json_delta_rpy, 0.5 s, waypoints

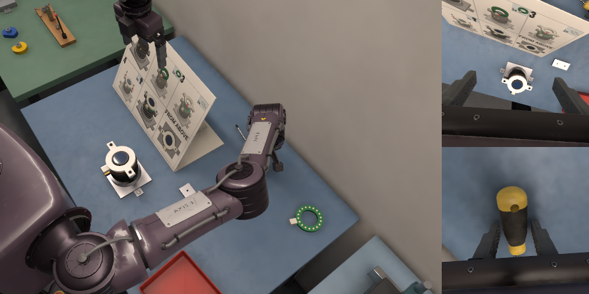R 646 -192 894, 8 18 -98, -91 42 0, 44. L 503 98 1264, 0 0 -100, 0 -100 0, 110. Base. Camera 73 -474 1937, 43 32 -85, 64 -77 4

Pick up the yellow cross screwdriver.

{"right": {"position": {"x": 0.3, "y": -0.3, "z": -0.1}, "grip": 0.00}, "left": {"position": {"x": 0.2, "y": 0.0, "z": -0.1}, "rotation": {"roll": 0.0, "pitch": 0.1, "yaw": 0.0}}, "base": {"forward": 0.0, "left": -0.1, "turn_left": 0.0}}
